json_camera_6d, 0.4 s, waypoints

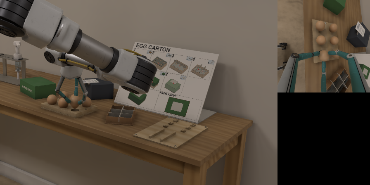R -259 27 1646, -4 70 71, 91 -27 32, 35, tips 0 -22 199, 21 12 200, -21 12 199. Base. Camera 553, 5 -96 -27
{"arm": {"position": [-0.259, 0.027, 1.646], "rotation": [-0.420, -0.659, 0.624, 0.907, -0.272, 0.323], "gripper": 0.035, "thumb": [0.000, -0.022, 0.199], "index": [0.021, 0.012, 0.200], "middle": [-0.021, 0.012, 0.199]}, "base": [0.000, 0.000, 0.000]}

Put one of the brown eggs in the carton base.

{"arm": {"position": [-0.201, -0.022, 1.640], "rotation": [-0.290, -0.634, 0.717, 0.957, -0.197, 0.212], "gripper": 0.020, "thumb": [0.000, -0.013, 0.197], "index": [0.006, 0.004, 0.195], "middle": [-0.007, 0.005, 0.195]}, "base": [-0.001, 0.000, 0.000]}
